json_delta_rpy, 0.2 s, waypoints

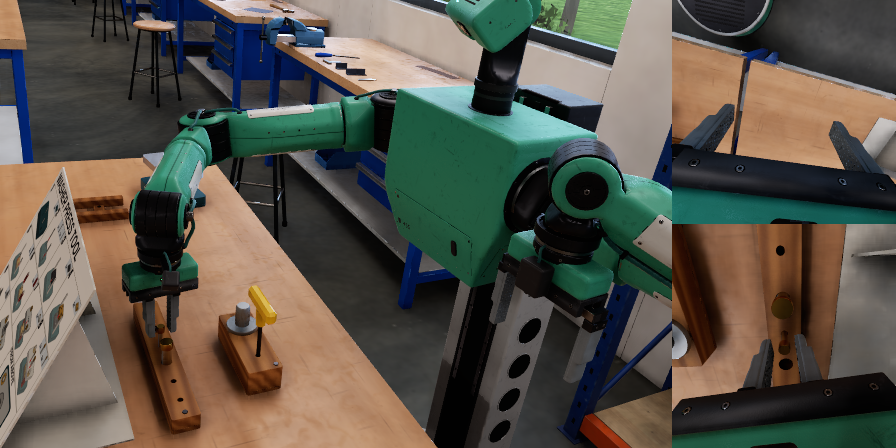R 634 -66 949, 0 0 -100, 100 5 0, 25. L 333 419 1172, 0 0 -100, 0 100 0, 110. Base. Camera 893 802 1592, -50 -75 -43, -85 51 11

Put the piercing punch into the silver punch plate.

{"right": {"position": {"x": 0.1, "y": -0.5, "z": -0.1}, "grip": 0.00}, "left": {"position": {"x": 0.0, "y": -0.2, "z": 0.1}}}
